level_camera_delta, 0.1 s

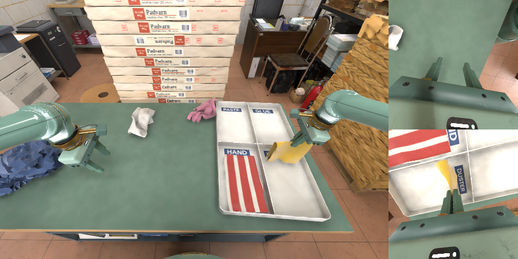R 388 491 373, -14 99 8, 6 -8 99, 3. L -302 457 273, 18 98 8, 0 8 -100, 50. Base. Head 0 48. Camera 1459, 0 74 67, 100 0 0

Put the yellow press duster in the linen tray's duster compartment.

R499515488507500499499 L500500499 B500500500 E500500
